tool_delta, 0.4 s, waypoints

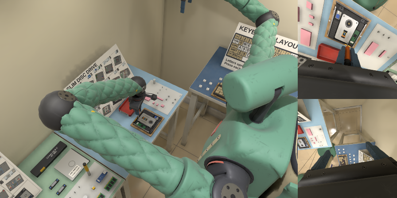R 215 753 1288, 0 100 0, 44 0 90, 110. L -52 1076 781, 0 100 0, -35 0 -94, 15. Camera 1978, 0 78 63, 100 0 0

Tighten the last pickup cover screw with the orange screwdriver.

R500500500 L500500504500500525493
